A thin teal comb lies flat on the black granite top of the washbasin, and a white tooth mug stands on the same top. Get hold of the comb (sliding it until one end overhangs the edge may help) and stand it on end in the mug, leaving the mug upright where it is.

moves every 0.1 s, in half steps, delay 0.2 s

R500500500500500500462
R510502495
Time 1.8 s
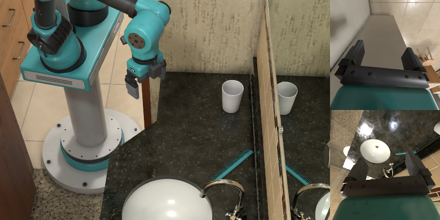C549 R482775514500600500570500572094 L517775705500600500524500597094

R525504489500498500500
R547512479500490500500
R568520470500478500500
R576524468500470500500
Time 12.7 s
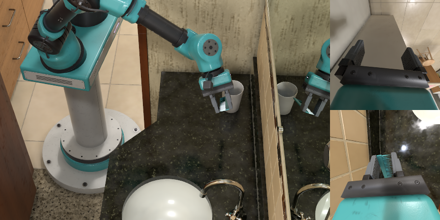C549 R541805522533575442406529484031 L517775705500600500524500597094

R523468553476474495500
R525468553476474495500
R523468549476476495500
R520474541478478497500
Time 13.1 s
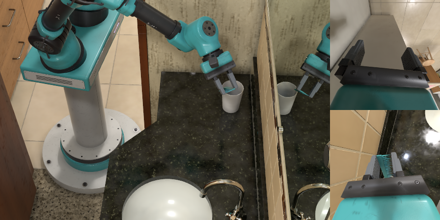C549 R545798532545564438411528464031 L517775705500600500524500597094

R514484529486484499500
R509490516492492498500
hold
hold
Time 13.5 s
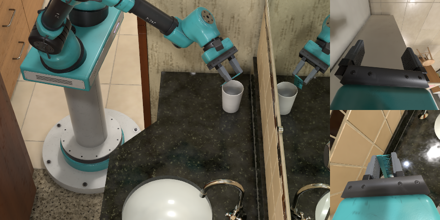C549 R549793540555553436418523448031 L517775705500600500524500597094

R500500500
hold
R500500502500498500500
R502496508496496500500
R507490516490492499500
R516486529484484497500
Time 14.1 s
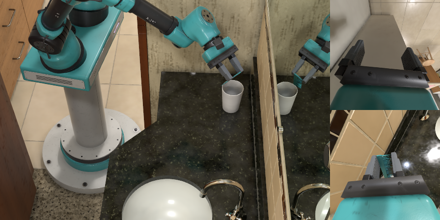C549 R549793541556553437418522447031 L517775705500600500524500597094

R522482537480478497500
R524482539478476497500
R524484537478476495500
R522486533476476495500
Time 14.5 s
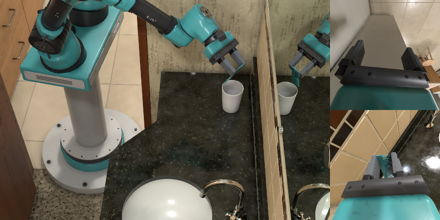C549 R552790546563545437425517436031 L517775705500600500524500597094

R522488529476476497500
R529494524480478497500
R535502524484482497500
R521526517492490498500
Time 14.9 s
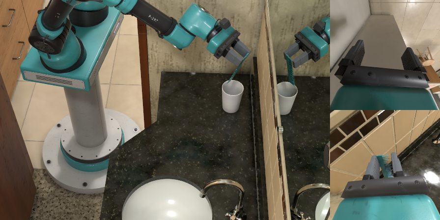C549 R557787554575533443438506422031 L517775705500600500524500597094

R504552508
R496568502
R494572502
R492574502
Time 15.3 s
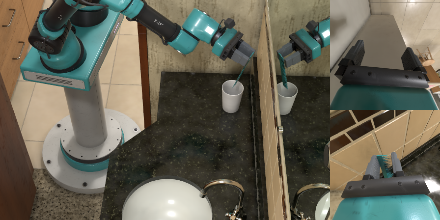C549 R562794557580528447445500417031 L517775705500600500524500597094

R492570502
R494560502
R496546502
R498528502
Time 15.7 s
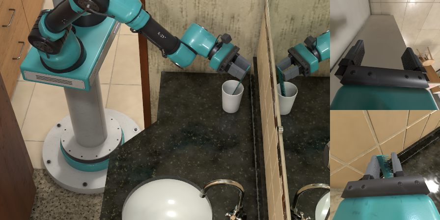C549 R560810558580528447445501417031 L517775705500600500524500597094

R498514500
R498506500
hold
hold
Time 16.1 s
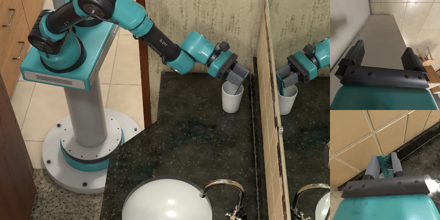C549 R560815558580528447445501417031 L517775705500600500524500597094

hold
R500500500498500500531
hold
hold
hold
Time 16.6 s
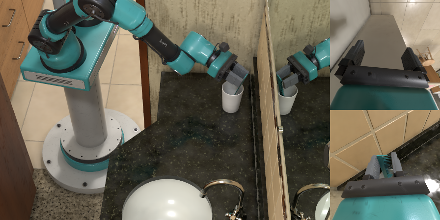C549 R560815558580527447445500417039 L517775705500600500524500597094

hold
hold
R500492502
R498480504
